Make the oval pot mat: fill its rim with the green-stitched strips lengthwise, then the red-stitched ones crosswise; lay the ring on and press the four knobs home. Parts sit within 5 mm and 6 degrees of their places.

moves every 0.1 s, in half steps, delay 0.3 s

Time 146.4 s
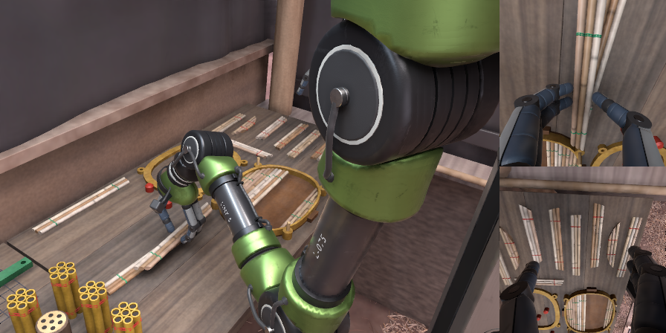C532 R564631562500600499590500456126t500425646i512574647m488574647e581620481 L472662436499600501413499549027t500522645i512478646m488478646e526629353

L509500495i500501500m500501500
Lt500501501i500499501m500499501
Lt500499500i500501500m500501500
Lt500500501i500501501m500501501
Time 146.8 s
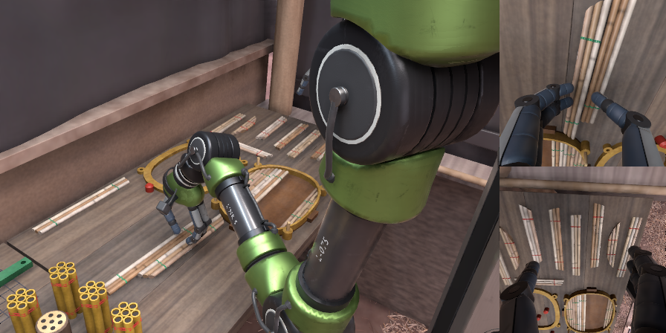C532 R564631562500600499590500456126t500425646i512574647m488574647e581620481 L474662435499600501413499549025t500521645i512479646m488479646e527629352

Lt500498500i500502500m500502500
Lt500501500i500499500m500499500
Lt500505500i500496500m500496500
L501502499500504497500t500508500i500493500m500493500
L501504499497508494500m500494500
L501508501493514490500
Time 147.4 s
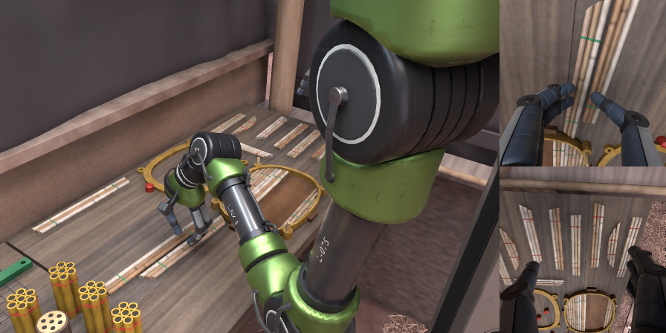C532 R564631562500600499590500456126t500425646i512574647m488574647e581620481 L475662435500600501413499549026t500522645i512479646m488479646e527629352

L501512501491516487500
L501516501491518484500
L500518500492516486500
L499516499
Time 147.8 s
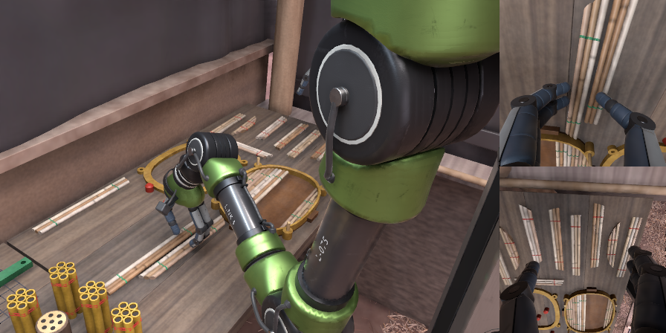C532 R564631562500600499590500456126t500425646i512574647m488574647e581620481 L475663435504600498416504554038t500528645i512473647m488473646e526629353

L500514497
L499510499
L496510501
L491510505t500502501
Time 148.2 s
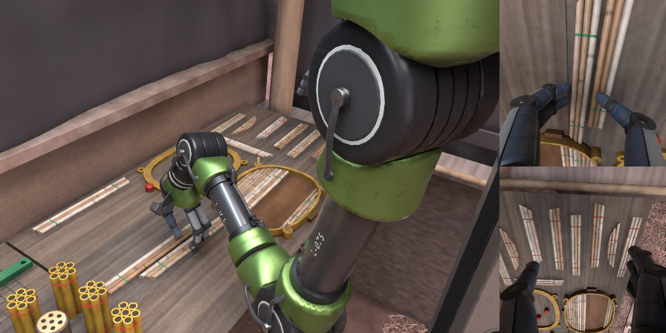C532 R564631562500600499590500456126t500425646i512574647m488574647e581620481 L475665435509599494420511559037t500527645i512473647m488473646e524628356

L487508509
L484508512t500505502
L483508511t500508503
L484506509t500510503
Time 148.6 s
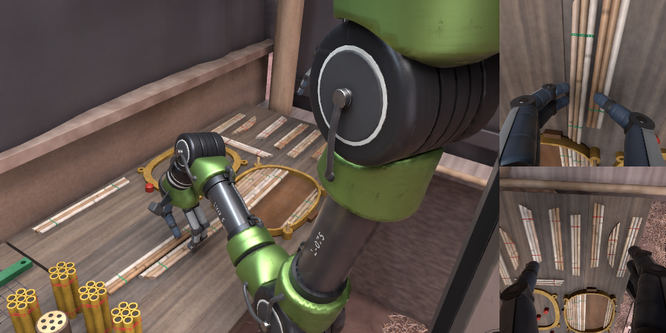C532 R564631562500600499590500456126t500425646i512574647m488574647e581620481 L474665436509599494420511559033t500523644i512473647m488473646e523628357

L488506505t500512503
Lt500513503
Lt500514503
L499504499
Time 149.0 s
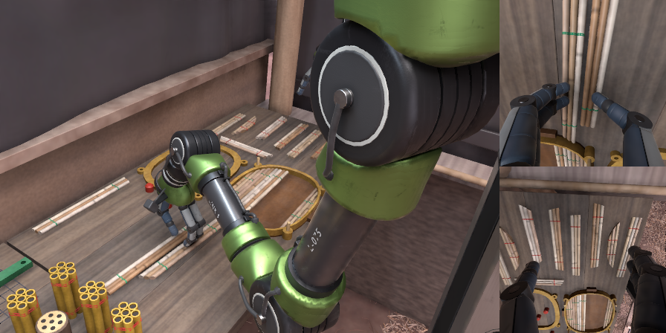C532 R564631562500600499590500456126t500425646i512574647m488574647e581620481 L471665438509599494420511559032t500522644i512473647m488473646e521628359

hold
Lt500498500
Lt500494499
Lt500493498
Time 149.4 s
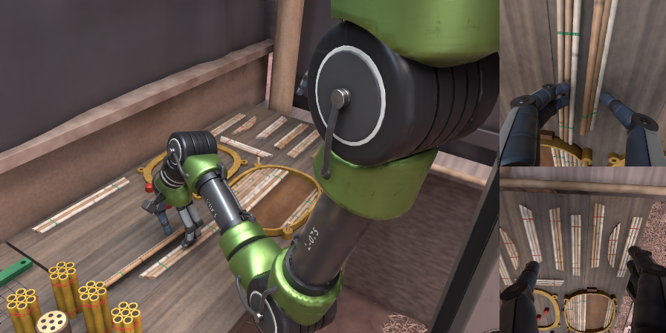C532 R564631562500600499590500456126t500425646i512574647m488574647e581620481 L470666438510599494420512559046t500536647i512473646m488473646e521628359

L500494497
L502488496
L510486490t500499500
L518488484
